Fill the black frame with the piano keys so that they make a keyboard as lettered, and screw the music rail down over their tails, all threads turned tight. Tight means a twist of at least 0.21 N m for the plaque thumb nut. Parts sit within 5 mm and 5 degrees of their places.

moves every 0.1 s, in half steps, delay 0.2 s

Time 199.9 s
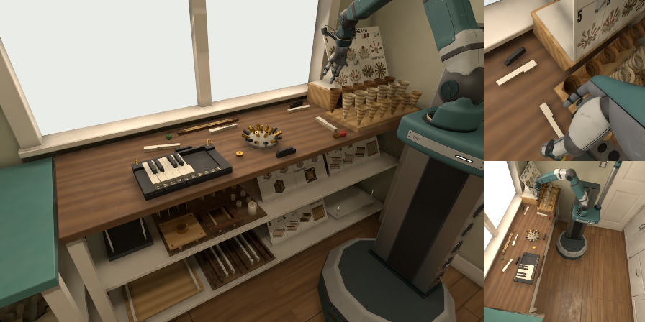C531 R595589566450580468565560547046t515505625i515588626m507544574e633492491

R501500498476560485500
R499500497478560482500
R499500494479560480500
R499500494482558477500
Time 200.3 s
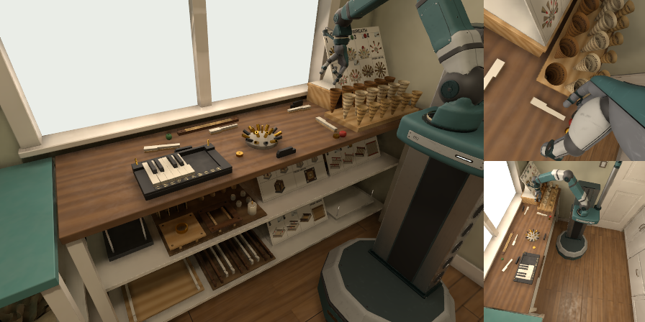C531 R595589565446581479583556501046t515505625i515588626m507544574e631497496

R499500497484558473500
R498508499483556470500
R497518498485554467500
R495538497487554464500
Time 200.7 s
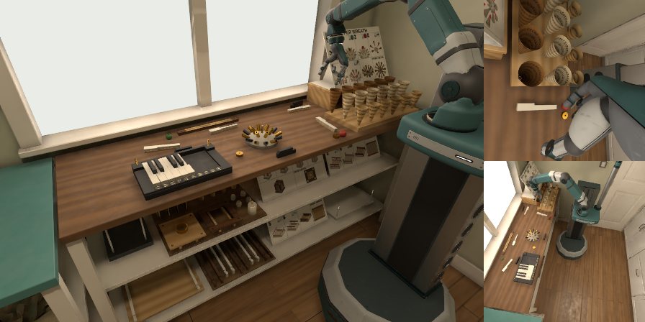C531 R595589565456589490583536457046t515505625i515588626m507544574e627504501

R497558498488552462500
R498584499491542466500
R497602501494532472500
R498606499497522479500
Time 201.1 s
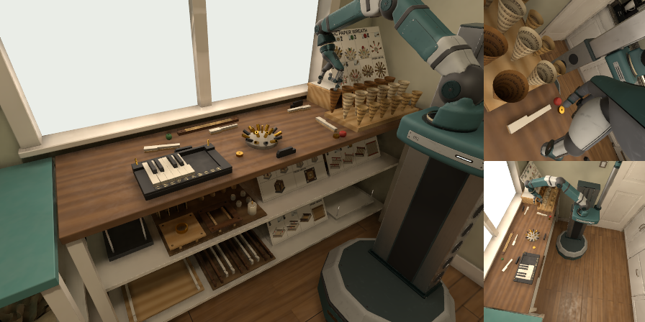C531 R595602565479598495567511426046t515505625i515588626m507544574e620518510

R498604499499514487500
R500590500
R500570500501502498500
R500538500
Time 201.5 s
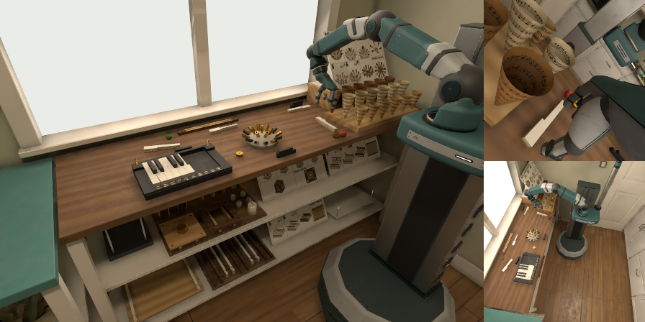C531 R595624565489599494558502419046t515505625i515588626m507544574e616534516

R500512500
hold
hold
hold
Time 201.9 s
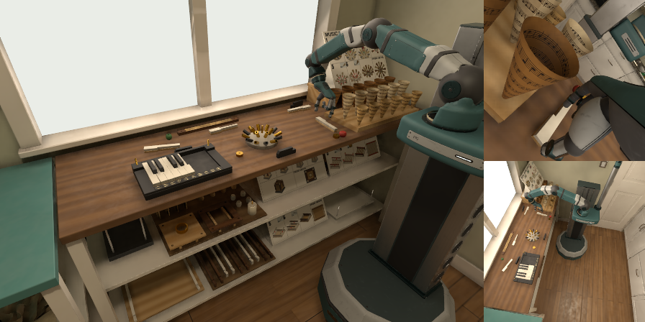C531 R595629565489599495558502418046t515505625i515588626m507544574e616537517

hold
R501520503
R500540504
R499542502
R500530500t500504500i500496500
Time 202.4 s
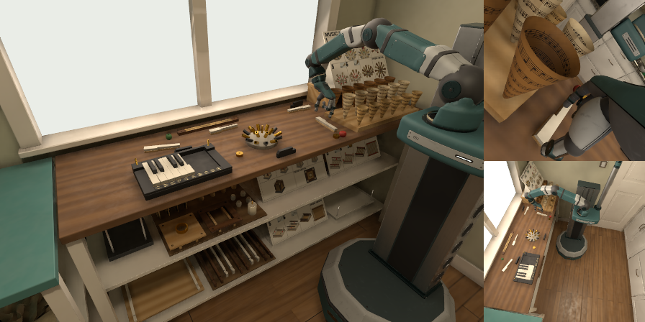C531 R595632565489599495558502418046t515505625i515588626m507544574e616541518

R498516499
R496506500t500504500
Rt500501500i500499500
R498500499t500505500i500495500m500500499
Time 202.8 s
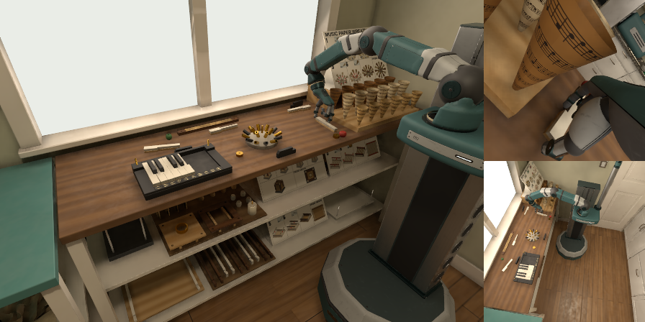C531 R594638565489599495558502418041t515508625i515585626m507544574e615544518

Rt500501500i500499500m499500500
Rt500505500i500495500m500500498
Rt501509499i501490499m500500497
Rt500503500i500496500m500500501
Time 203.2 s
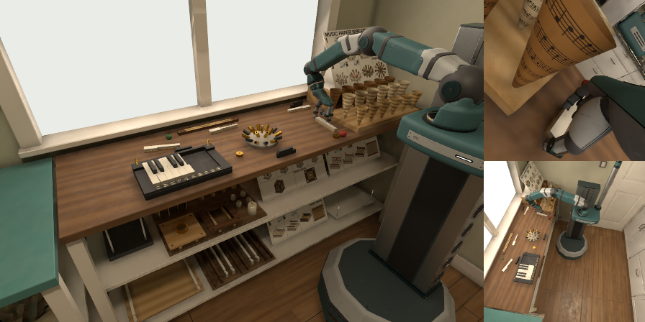C531 R594638565489599495558502418037t515511625i515582626m506544574e615544518

Rt500499500m500500502
Rt500503500i500496500m500500501
Rt501508499i501491499m500500497
Rt501512498i501488498
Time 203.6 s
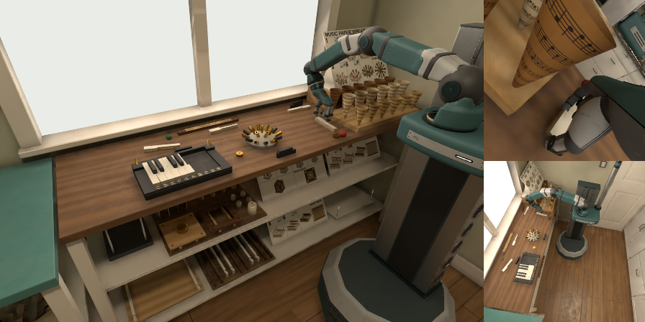C531 R594638565489599495558502418033t515513625i515579626m506544574e615544518

Rm500500497
Rt500513498i501487498m500500497
R500496500t500513499m500500497
R500486500m500500497
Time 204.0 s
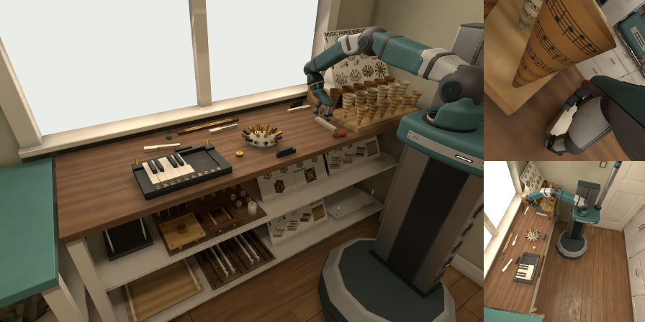C531 R594638565489599495558502418031t515514624i515577625m506544570e615544518

R500472500m500500497
R501456498
R499448497m500500497
R500450500
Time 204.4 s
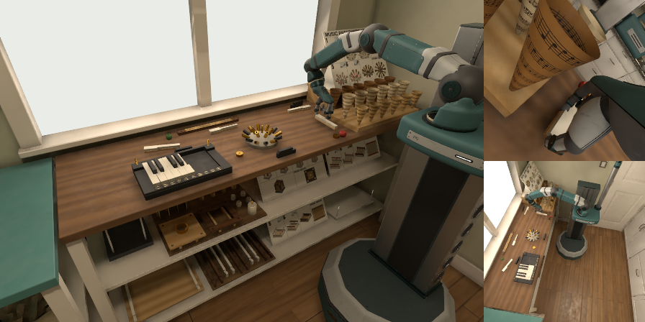C531 R594632565489599495558502418031t515514624i515577625m506544566e615540517

R500460500
R500478500m500501498
hold
hold
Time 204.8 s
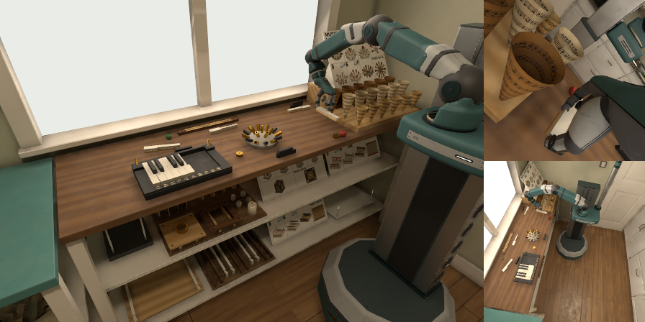C531 R594624565489599495558502418031t515514624i515577625m506544564e616534516

hold
R501482498
R501462498
R500452500
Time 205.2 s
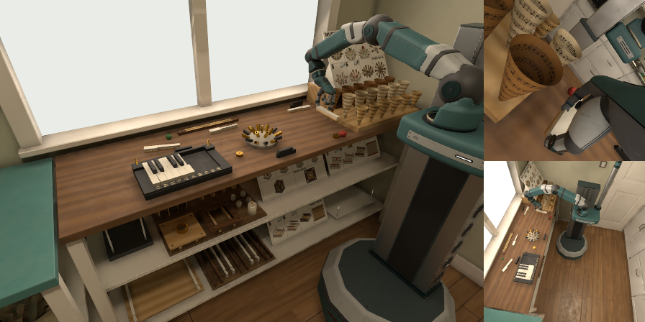C531 R594623565489599495558502418031t515514624i515577625m506545563e616534515

R500454500
R500472500
R500490500
hold
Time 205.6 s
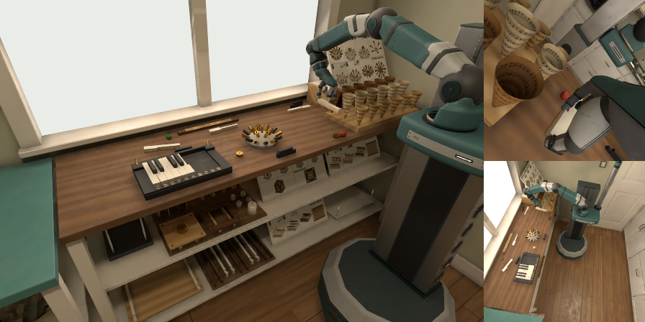C531 R594614565489599495558502418031t515514624i515577625m506545563e617529514

hold
hold
B503500500
B510500500
B517500500
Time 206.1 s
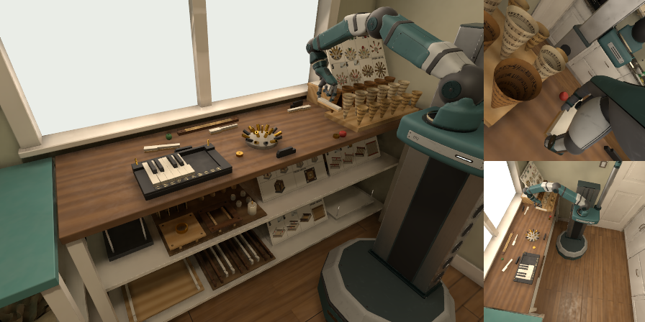C531 R594614565489599495558502418031t515514624i515577625m506545563e617529514

B524500500
B530500501
B536500501
B542500500
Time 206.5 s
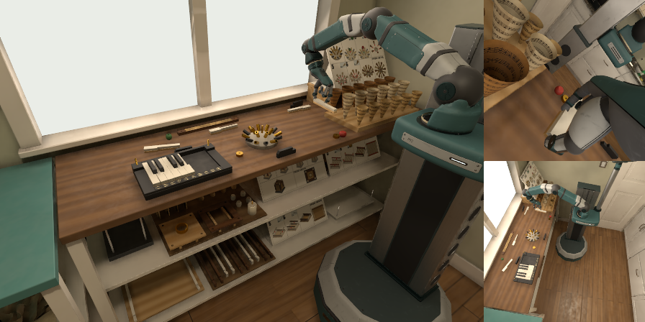C531 R585614560489599495558502419031t515514624i515577625m506545563e608529509

B548500500
B553500501
B558500501
B562500500
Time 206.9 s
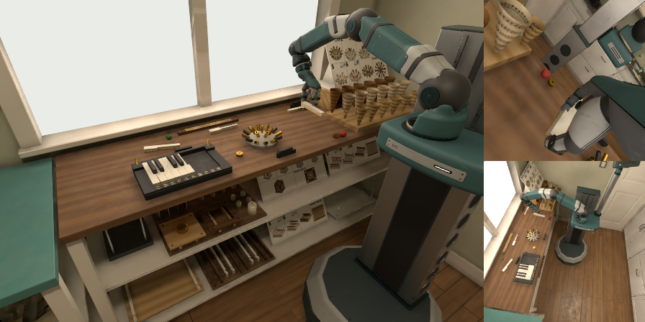C531 R567614549489599495558502419031t515514624i515577625m506545563e590529498

B565500500
B567500501
B570500501
Rt502513498i501488498 B571500501
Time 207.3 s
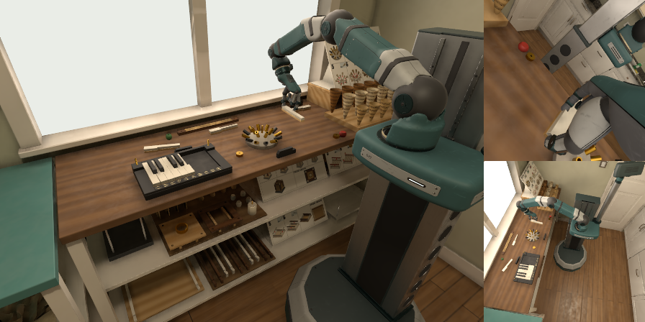C531 R543614534489599495558502419031t515514624i515577625m506545563e566529484

B572500501
B572500501
B571500500
B570500500
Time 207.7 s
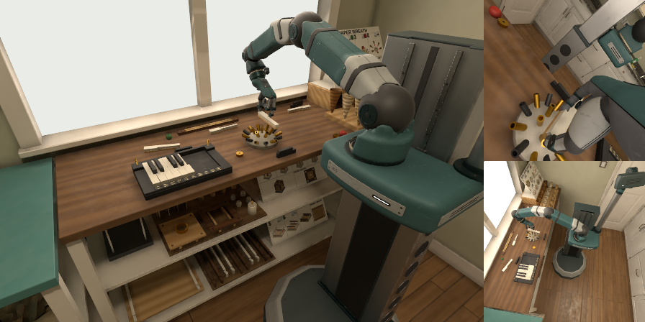C531 R516614518489599495558502419031t516514624i515577625m506545563e539529467

B569500500
B566500501
B562500501
B558500501
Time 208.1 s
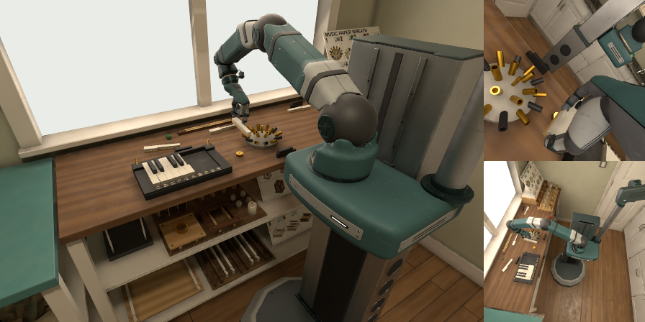C531 R490614502489599495558502419031t516514624i515577625m506545563e513529451

B554500500
B550500500
B544500500
B538500501
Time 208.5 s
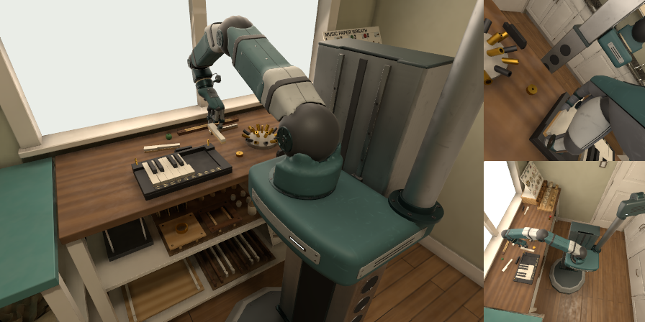C531 R469614490489599495559502419031t516514624i515577625m506545563e492529439

B532500501
B526500500
B519500500
B512500500
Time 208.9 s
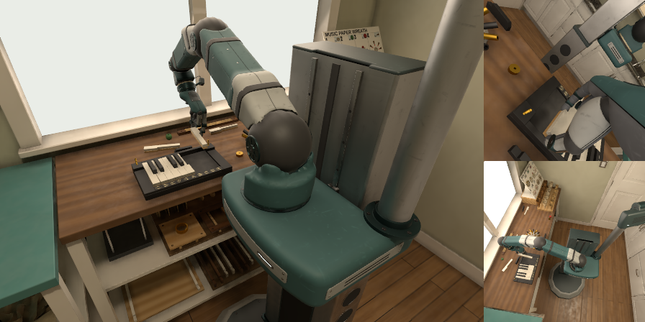C531 R456614482489599495559502419031t516514624i515577625m506545563e480529431

hold
hold
Rt500512499
hold
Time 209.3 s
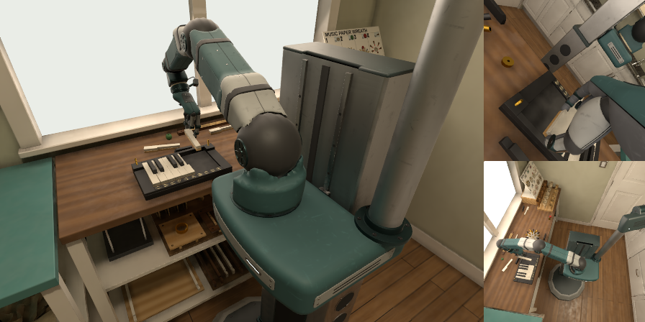C531 R454614480489599495559502419031t516514624i515577625m506545563e477529430

hold
R503484495501490510500
R505472492502478520500
R509478486505470527500
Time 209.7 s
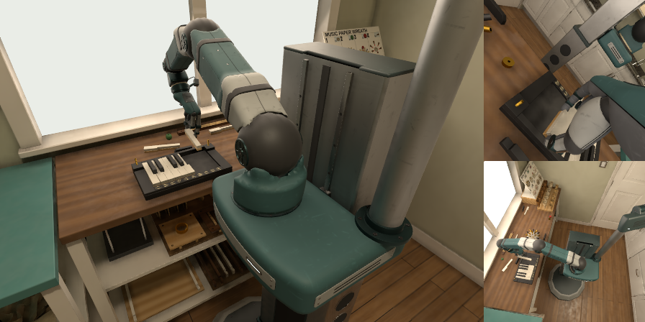C531 R454613480487599495561504421031t515514624i515577625m506545563e478527429

R510494485507464530500
R509500486507460530500
R507500485508458529500
R507500485509458527500
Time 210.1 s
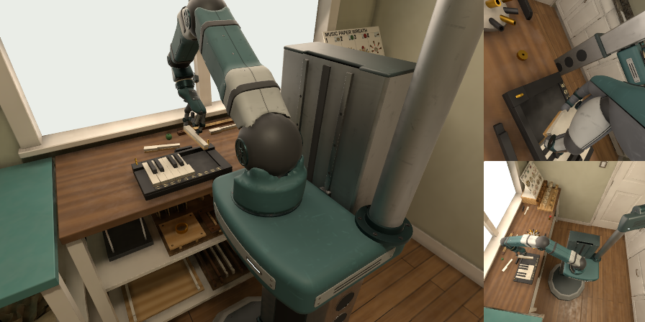C531 R455610477467594493577522440031t515514624i515577625m506545563e482514423

R507500485510458525500
R507500485511456524500
R506500487511456524500
R506500487512456522500
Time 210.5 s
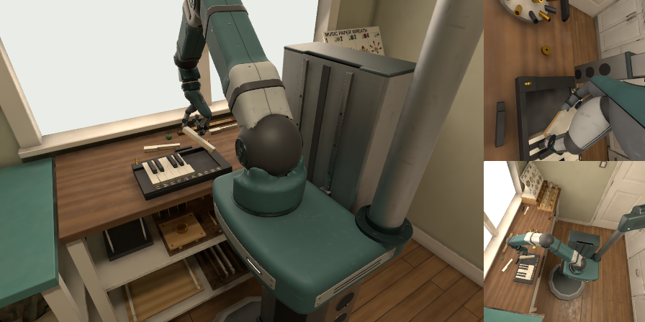C531 R456610474452587486585542469031t515514624i515577625m506545563e487504418

R504500486513454520500
R504500486513454517500
R504500486514454516500
R504500486515454514500
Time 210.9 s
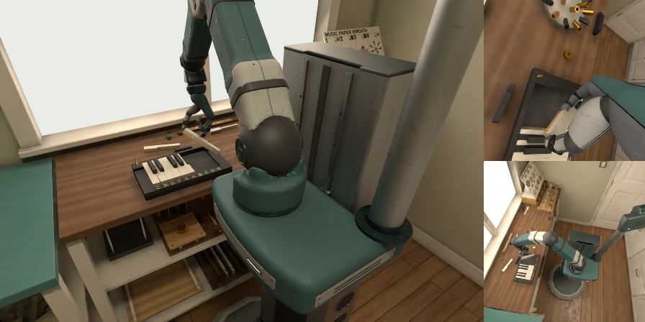C531 R457610471447581476583556504031t515514624i515577625m506545563e490498413

R504498486516454512500
R503498488517454511500
R503498488518454509500
R503498488517452506500
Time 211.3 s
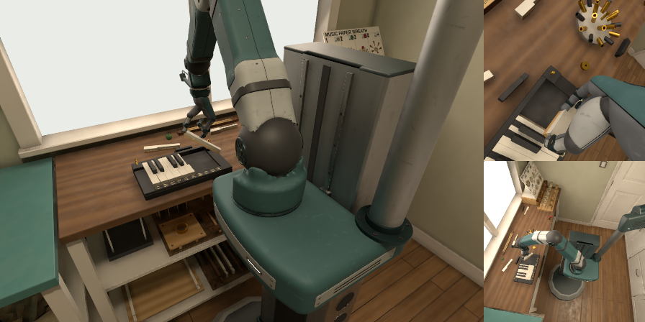C531 R458610467449580467570561539031t515514624i515577625m506545563e493494408

R504500486518452505500
R501500487518454505500
R501498487519454503500
R501498487519454500500
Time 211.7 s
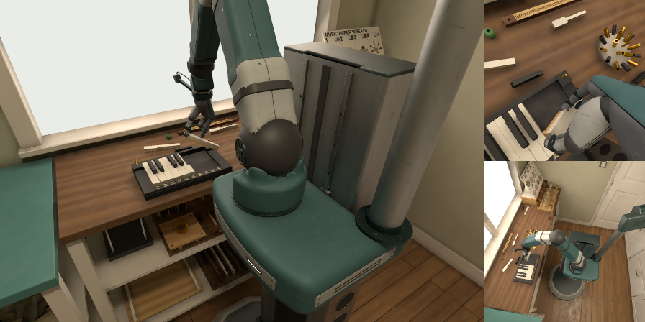C531 R459610464459583461547555568031t515514624i515577625m506545563e495490403

R502498485520454498500
R501498484520454498500
R500498486521454497500
R501498484522454495500
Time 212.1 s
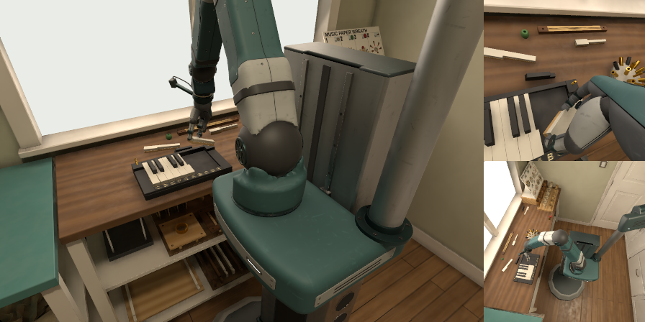C531 R460610461473589462519543588031t515514624i515577625m506545563e496487399

R501498484522454495500
R501498484523456493500
R499498483523456493500
R499498483524456492500
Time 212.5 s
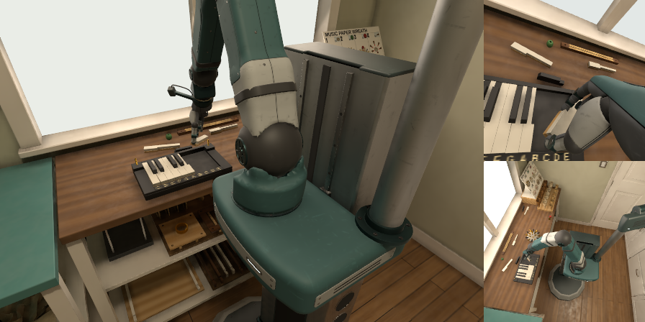C531 R461610458489595472489527596031t515514624i515577625m506545563e497485395

R500500481524456489500
R500500481524458489500
R500504481526458488500
R500520481526460488500
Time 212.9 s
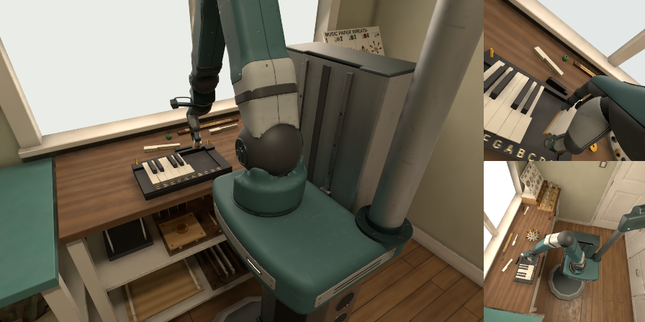C531 R462610455504599488459512590031t515514624i515577625m506545563e498483390

R501540484522464488500
R500558488515476491500
R500562493508488495500
R499538497
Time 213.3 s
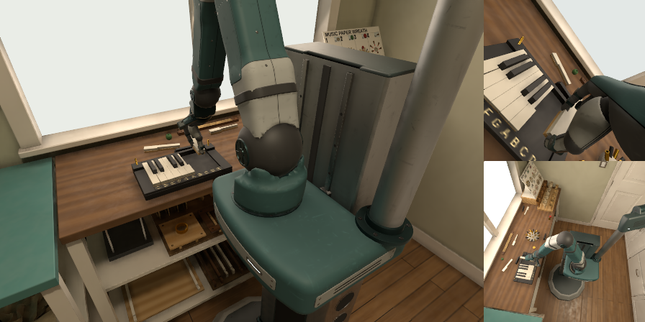C531 R462618453513599507437502578031t515514624i515577625m506545563e495485395

R500512500
hold
hold
R499522497502498501500
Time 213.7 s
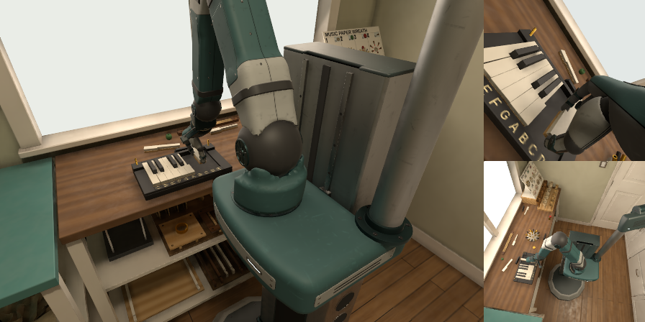C531 R463623452513599509436502577031t515514624i515577625m506545563e492488399

R499544494
R499536497
R498516503
R499512502
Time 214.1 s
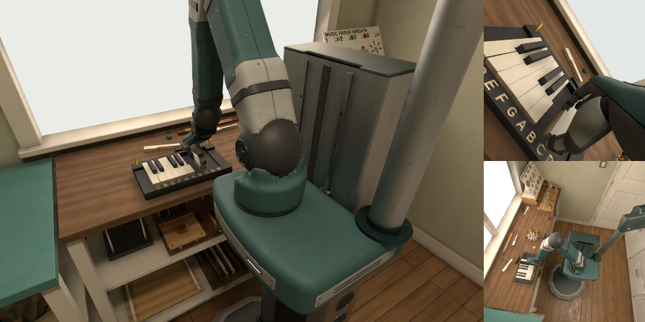C531 R462629452513599509435501576031t515514624i515577625m506545563e489492404

R500516500
R500514500
R500508500t501510499i501491499
Rt500504500i500497500
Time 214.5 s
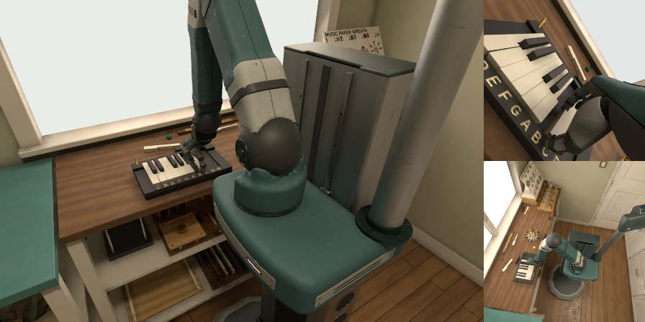C531 R462632452513599509435501576032t515514624i515577625m506545563e488494406

R501504498t500499500i500501500
Rt500497500i500503500
Rt500494500i500505500
Rt500493500i500506500m500499505
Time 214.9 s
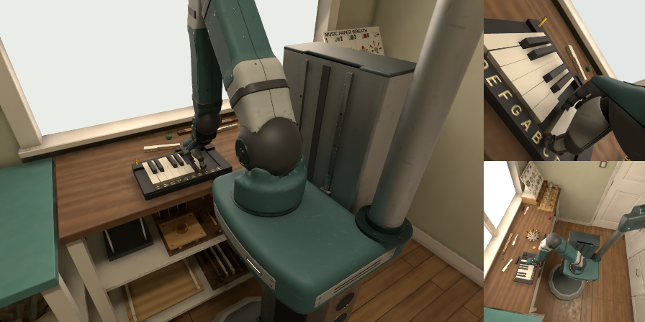C531 R462632452513599509435502576033t515513624i515579625m506545563e488494406

Ri500505500m500498507
Rt501494500m500499509
R501498498t501495500m500500506
R501480498m500501504
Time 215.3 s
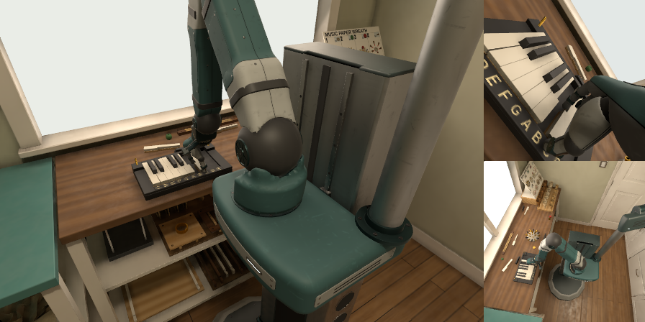C531 R462632452513599509435501576040t514509624i515585625m506543570e488494407

R496460507t501500500
R479464541498508506500t500503500
R461482577495516511500m500500501
R454494596493518512500
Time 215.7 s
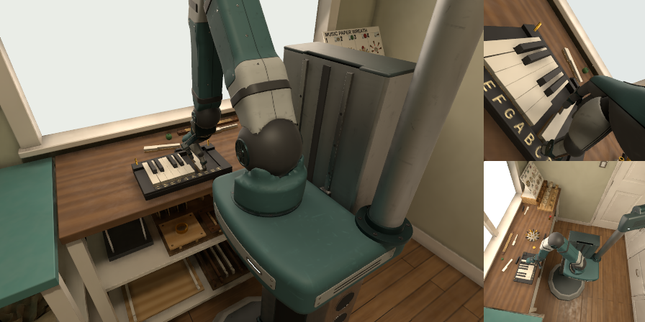C531 R460626456512599509437500578043t516506624i515585625m506544573e490491403

R452498600493520512500
R452498595494520513500
R454500592495518511500
R464510572496514510500
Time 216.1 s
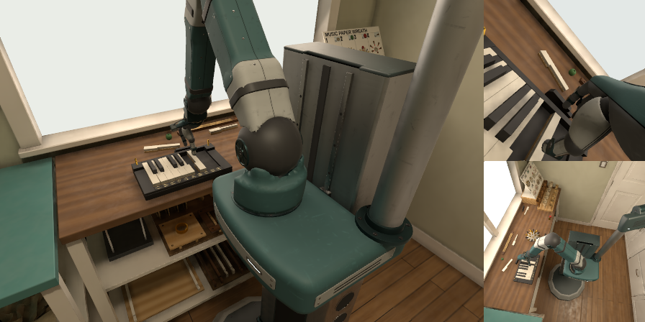C531 R449625476504600502450500586041t515508624i515585625m506544574e487498411

R476516549498510506500
R490512524
hold
hold
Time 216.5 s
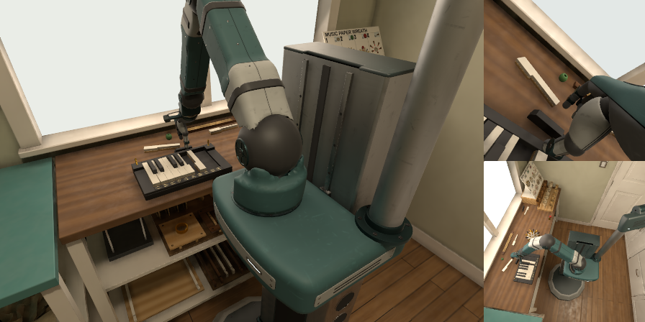C531 R444628488499600499456501590041t515508624i515585625m506544574e484505417

hold
R500520500t500505500i500494500
R500538500501502503500t500512500i500488500
R500538500i500488500
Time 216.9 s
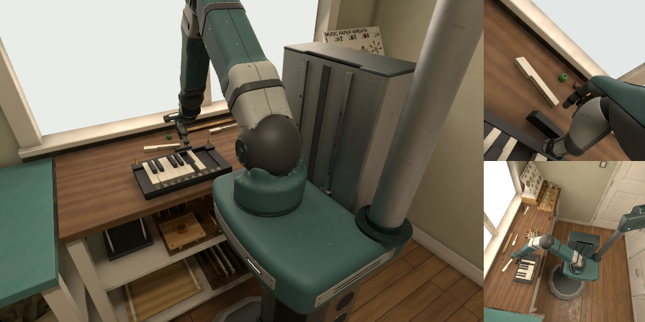C531 R444629488499600499456500590040t515509624i515584625m506544574e484506417

R501548498500500500500t500506500i500495500
R500550500t501506500i500495500
Ri500495500
hold
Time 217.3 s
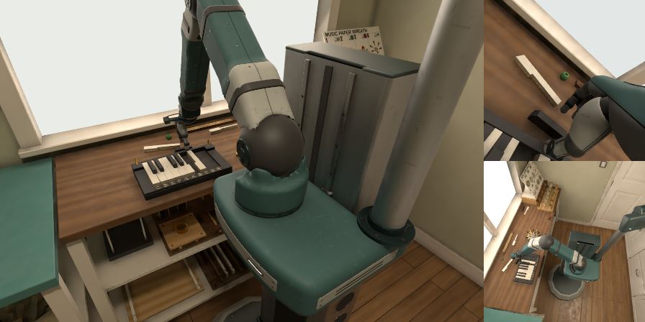C531 R443630488499600497457502590036t514507623i515574625m506544574e483507418

Ri499495500
R504546498t501508501i499495500
Ri500495500
Rt502503501i501494500
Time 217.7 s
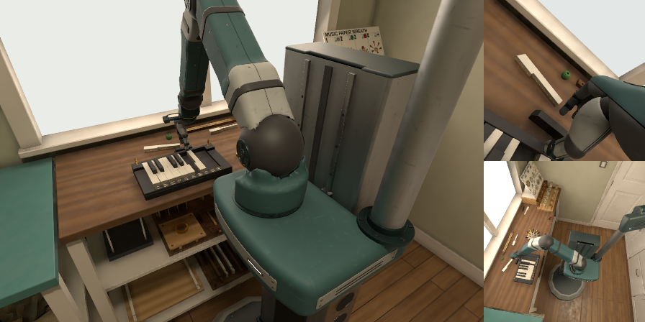C531 R443630488500600496457504590032t514508623i515567626m506544574e483507418

Ri501494500
Ri500494500
Ri500494500
Rt501508501i500496499
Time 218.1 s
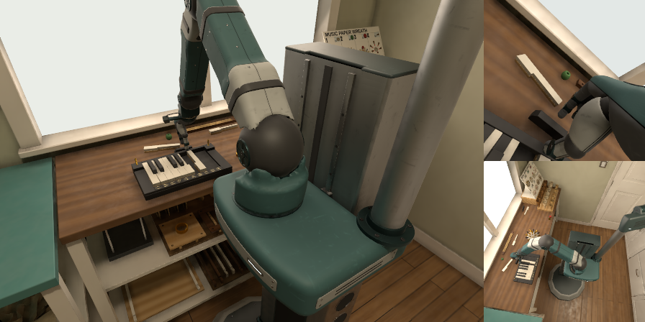C531 R443630488500600496457504590030t514507623i516560626m506544574e483507418

Rt502514500i501493497m500500497
Rt502518500i502491497
Rm500500497
Ri501496499m500500497
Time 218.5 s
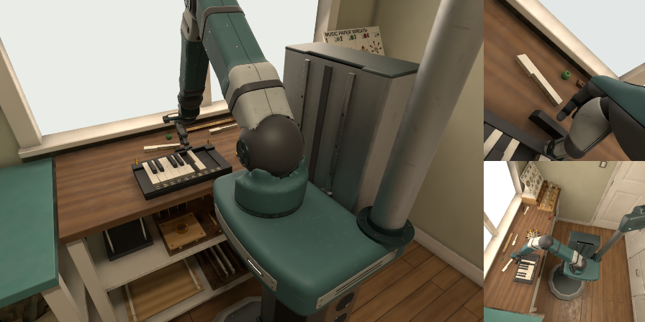C531 R443630488500600496457504590024t514509623i517552623m506544572e483507418

Ri500498499m500500497
Rt502517499m500500497
Rm500500497
Rm500500497
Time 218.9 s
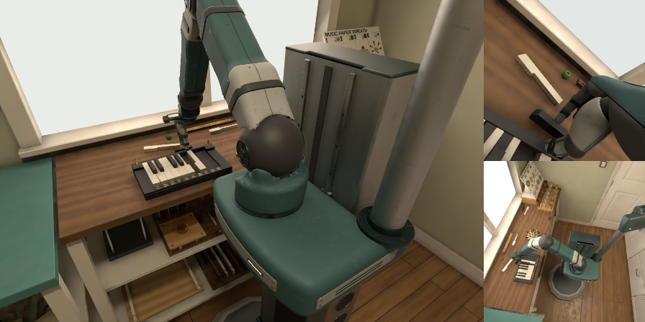C531 R443630488500600495457504590021t514510623i518548622m506544569e483507418

Rt502516500m500500497
Rm500500497
Ri500499500m500500497
Rm500501498
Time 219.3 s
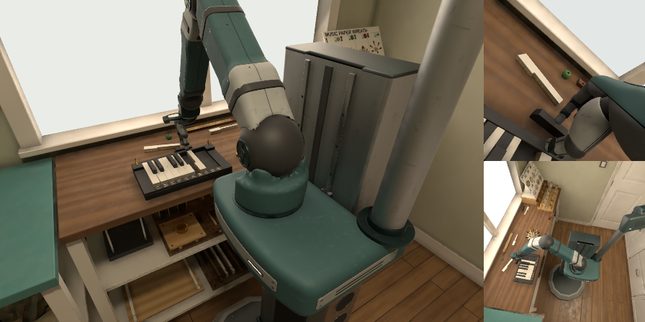C531 R443630488500600495457504590020t514510623i518548622m506544565e483507418

hold
Rt502517499m500501499
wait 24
R502542501
R502522501
R500496500t502517500
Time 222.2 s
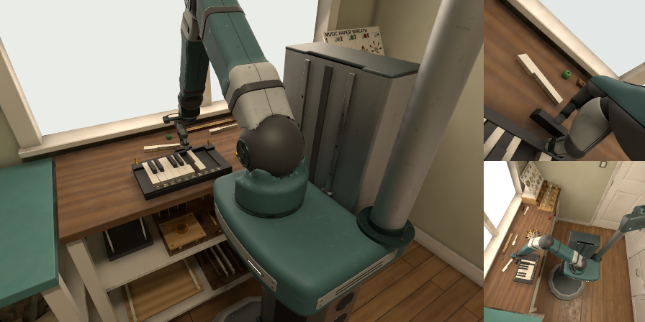C531 R443630487500600495457504590020t514511623i518547622m506545563e483507418

R489460491510496504500
R480426471508494503500t501509499
R463426446505488503500t501505499
R446450428502484501500t500502501i498510503m500498512
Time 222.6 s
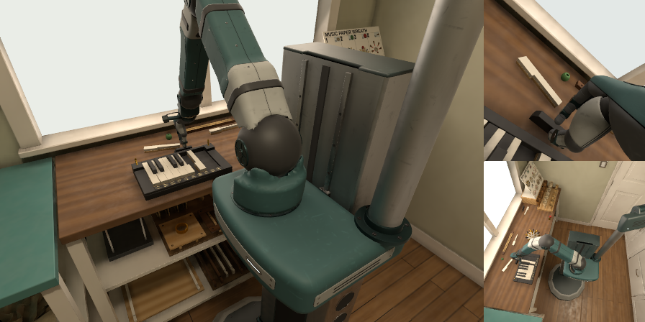C531 R442624486499600498455501589004t515527623i518547622m506545563e484501412

R436472417500480500500t499501502i498510504
R435484412500478500500t499502502
R432492410500478500500t500505501
R429498410498478499500t500507500
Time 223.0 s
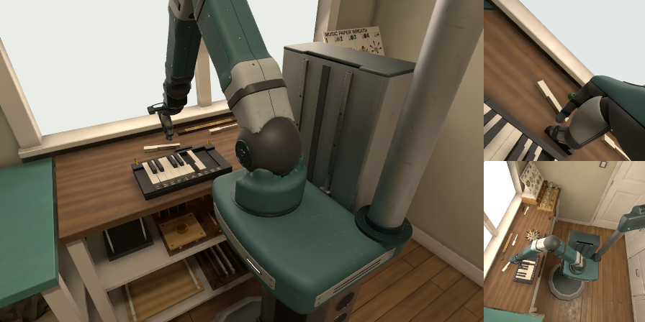C531 R431614470499600500444499583004t515529624i516555625m507543573e482493401

R429502410498478499500t500504499i500497499
R431502407499478502500t500504500i500500499
R431502407499476502500t500502500
R429502406500476500500
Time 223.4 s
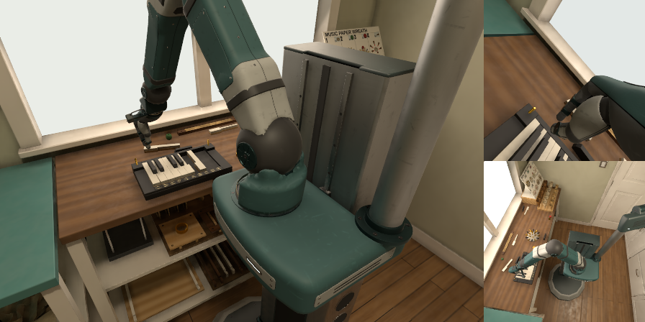C531 R416613451499600499431500572000t515536624i516555626m506543574e477491394

R431502407498476499500i500501501
R431502407498476499500
R429502406499476502500
R429500406499478502500
